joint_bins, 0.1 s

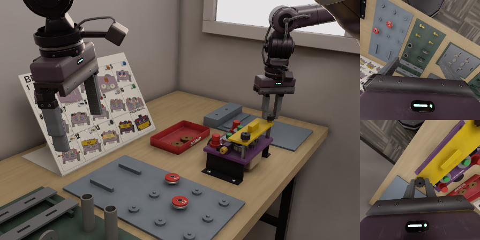R joints 92 71 -104 101 -78 -2 164, 441 -379 139, 0 0 -100, 70 72 0, 25. L joints 133 42 -137 90 -71 38 152, 523 285 304, -4 -14 -99, -36 93 -11, 110. Torso joints 842. Base. Camera 85 652 541, 51 -77 -38, -82 -57 3

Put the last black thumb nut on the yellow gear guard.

128 128 128 129 129 128 126 90 128 128 128 128 128 128 128 255 128 128 128 128
